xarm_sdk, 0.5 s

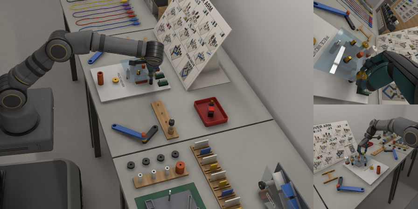R 573 65 64, 1 0 -100, 22 98 0, 18, tips 12 23 104, 18 54 105, 3 54 105. Camera 353 -1159 1134, 14 69 -71, 99 -16 4
arm.set_servo_cartesian([572.9, 64.5, 63.7, -180.0, 0.4, 167.4])
arm.set_gripper_position(192)
arm.move_thumb(12.2, 23.3, 104.3)
arm.move_index(18.3, 54.1, 105.3)
arm.move_middle(3.3, 54.0, 104.6)

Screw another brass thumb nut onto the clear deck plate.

arm.set_servo_cartesian([573.7, 64.8, 64.3, -180.4, 0.3, 147.0])
arm.set_gripper_position(33)
arm.move_thumb(14.4, 41.5, 98.2)
arm.move_index(17.3, 42.4, 101.4)
arm.move_middle(4.1, 49.1, 103.5)
